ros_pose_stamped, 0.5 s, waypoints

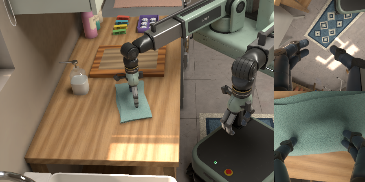R 602 -224 27, 0 0 -100, -53 -85 0, 97, tips 0 -57 145, 12 57 146, -12 57 146. L 545 292 167, 0 0 -100, -99 17 0, 44, tips 0 31 145, 12 -30 147, -12 -30 146. Camera 1302 800 1051, -45 -64 -62, -77 63 -9
right_pose: {position: {x: 0.6024, y: -0.2243, z: 0.0274}, orientation: {x: -0.962, y: 0.273, z: -0.002, w: 0.001}}
right_gripper: {position: 0.0965}
right_thumb: {thumb_x: 0.0000, thumb_y: -0.0569, thumb_z: 0.1455}
right_index: {index_x: 0.0115, index_y: 0.0566, index_z: 0.1464}
right_middle: {middle_x: -0.0115, middle_y: 0.0568, middle_z: 0.1462}
left_pose: {position: {x: 0.5446, y: 0.2921, z: 0.1667}, orientation: {x: 0.643, y: -0.765, z: -0.001, w: 0.002}}
left_gripper: {position: 0.0443}
left_thumb: {thumb_x: 0.0000, thumb_y: 0.0312, thumb_z: 0.1451}
left_index: {index_x: 0.0115, index_y: -0.0300, index_z: 0.1467}
left_middle: {middle_x: -0.0115, middle_y: -0.0303, middle_z: 0.1465}

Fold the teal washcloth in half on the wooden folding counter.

right_pose: {position: {x: 0.6030, y: -0.2246, z: 0.0197}, orientation: {x: -0.962, y: 0.273, z: -0.002, w: 0.001}}
right_gripper: {position: 0.0793}
right_thumb: {thumb_x: 0.0000, thumb_y: -0.0485, thumb_z: 0.1465}
right_index: {index_x: 0.0115, index_y: 0.0474, index_z: 0.1473}
right_middle: {middle_x: -0.0115, middle_y: 0.0475, middle_z: 0.1472}
left_pose: {position: {x: 0.5446, y: 0.2920, z: 0.1667}, orientation: {x: 0.643, y: -0.766, z: -0.001, w: 0.002}}
left_gripper: {position: 0.0442}
left_thumb: {thumb_x: 0.0000, thumb_y: 0.0314, thumb_z: 0.1452}
left_index: {index_x: 0.0115, index_y: -0.0307, index_z: 0.1464}
left_middle: {middle_x: -0.0115, middle_y: -0.0308, middle_z: 0.1463}
